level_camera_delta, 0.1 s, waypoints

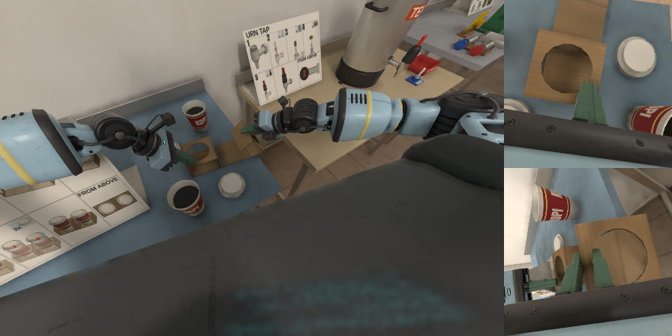R -20 438 413, -79 56 26, 61 75 26, 16. L -196 444 299, 49 85 21, 37 1 -93, 0. Base. Head -19 59. Camera 522, 0 86 52, 100 0 0

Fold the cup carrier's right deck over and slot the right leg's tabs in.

R499500501500500500497 L500509498498499501500 B500500500 E504498
